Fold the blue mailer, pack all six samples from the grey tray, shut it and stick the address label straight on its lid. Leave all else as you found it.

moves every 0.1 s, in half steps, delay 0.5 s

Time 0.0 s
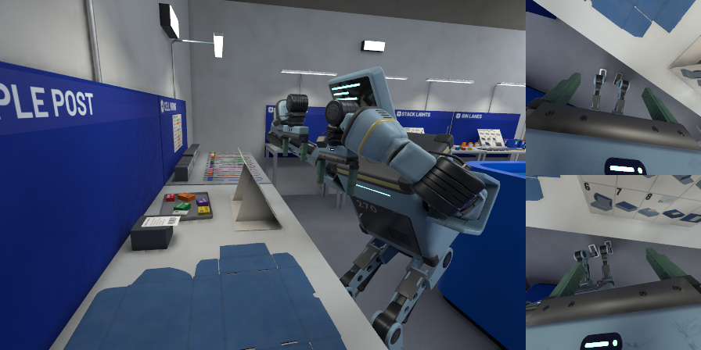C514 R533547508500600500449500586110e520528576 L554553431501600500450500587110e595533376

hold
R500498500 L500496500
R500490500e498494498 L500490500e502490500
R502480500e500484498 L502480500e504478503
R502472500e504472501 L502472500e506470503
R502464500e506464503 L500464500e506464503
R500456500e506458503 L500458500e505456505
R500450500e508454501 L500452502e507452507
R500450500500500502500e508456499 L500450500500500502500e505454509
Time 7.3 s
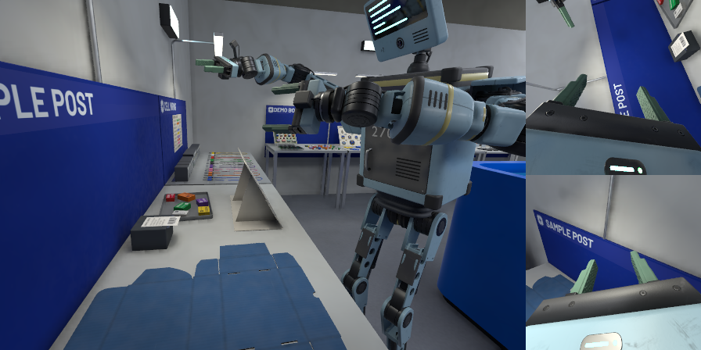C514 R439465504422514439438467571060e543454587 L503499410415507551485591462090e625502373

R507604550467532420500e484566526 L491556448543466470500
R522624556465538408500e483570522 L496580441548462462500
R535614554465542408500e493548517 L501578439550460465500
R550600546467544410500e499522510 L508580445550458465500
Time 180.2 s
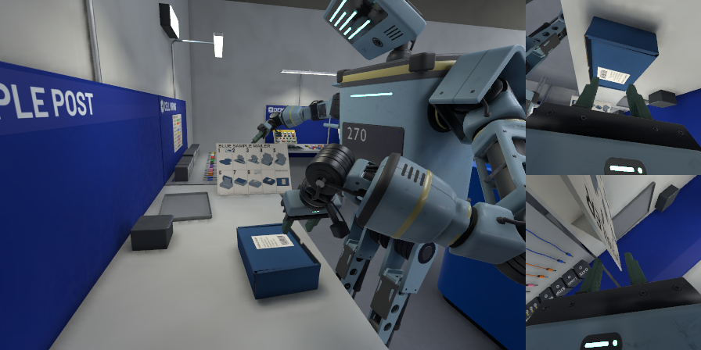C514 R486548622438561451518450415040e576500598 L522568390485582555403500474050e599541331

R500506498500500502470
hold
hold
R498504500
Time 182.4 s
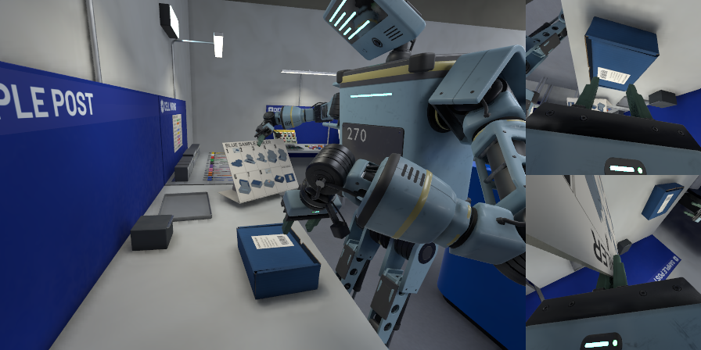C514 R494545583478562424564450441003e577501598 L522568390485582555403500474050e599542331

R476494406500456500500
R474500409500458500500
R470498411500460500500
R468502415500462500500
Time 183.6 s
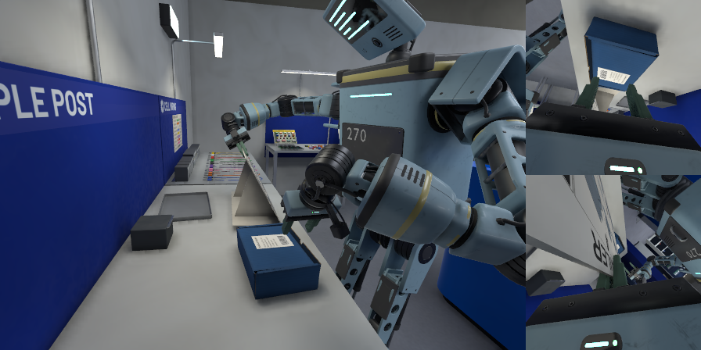C514 R483550528546561436586450514003e529493581 L522568390485582555403500474050e599541331

hold
hold
R500504500500500502537
hold
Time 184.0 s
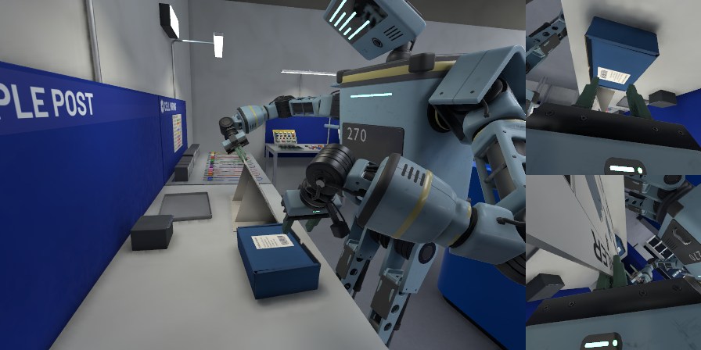C514 R482554527547561436585450515003e527494579 L522568390485582555403500474050e599541331

hold
R502502500
hold
hold
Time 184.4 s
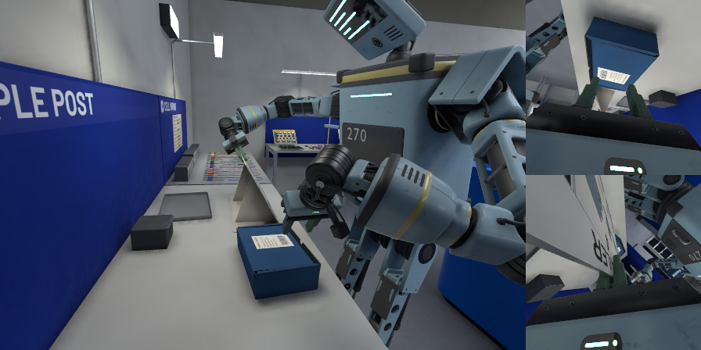C514 R482554527548561437585449515003e527494579 L522568390485582555403500474050e599541331

R492484498
R476454497
R464432495e484478484
R464426495e482474482
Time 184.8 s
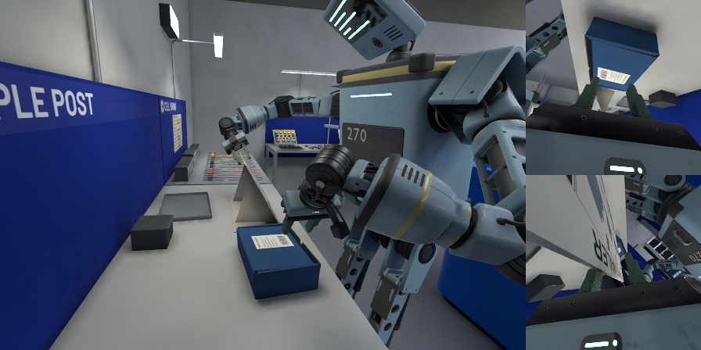C514 R482554527547562437585450515040e527494579 L522568390485582555403500474050e599541331

R474424503500500500530e492478490
R492422512e502480502
R506420522498500500500e516480512
R517424528
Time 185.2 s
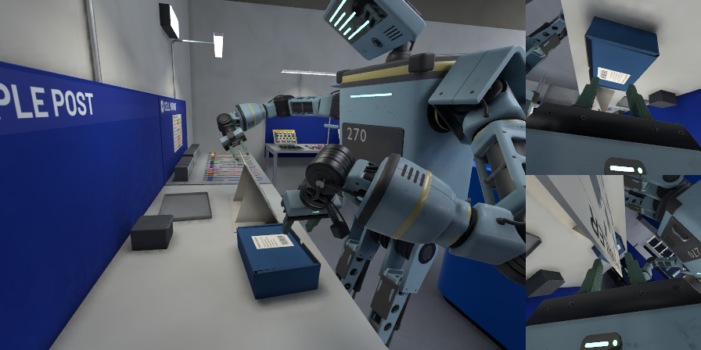C514 R478546526547561437585450515040e525492577 L522568390485582555403500474050e599541331

R521426530
R521428530
R516442522
R508474510
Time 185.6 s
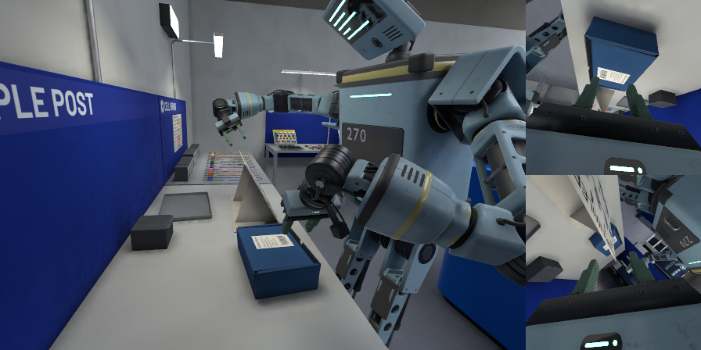C514 R475529528547561437585450515069e525487577 L522568390485582555403500474050e599541331

hold
hold
R500500500
hold
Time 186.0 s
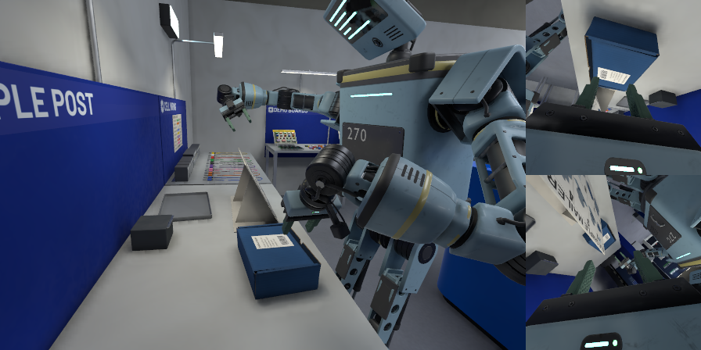C514 R478515534546562436586451515070e529485580 L522568390485582555403500474050e599541331

hold
hold
hold
hold
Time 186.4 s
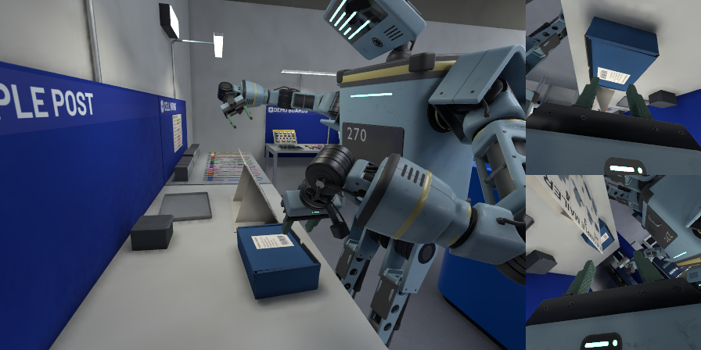C514 R479513535547561436585450515070e530485581 L522568390485582555403500474050e599541331

hold
hold
hold
hold
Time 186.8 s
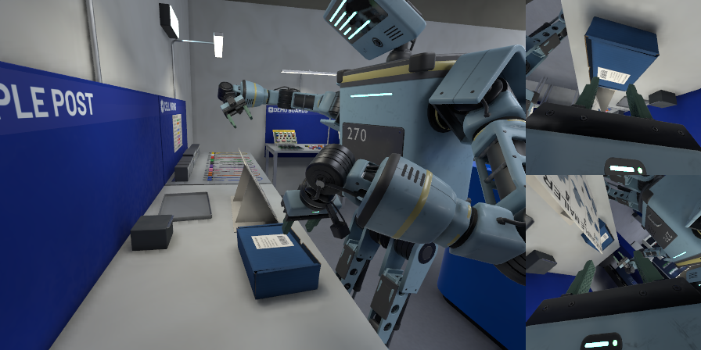C514 R479513535547561436585450515070e530485581 L522568390485582555403500474050e599541331

hold
hold
hold
hold
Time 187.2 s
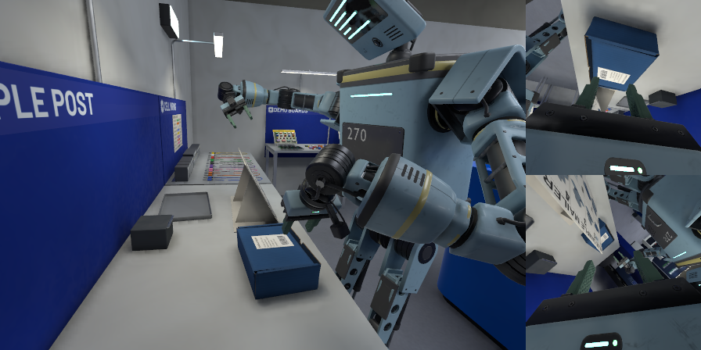C514 R479513535547561436585450515070e530485581 L522568390485582555403500474050e599541331

done
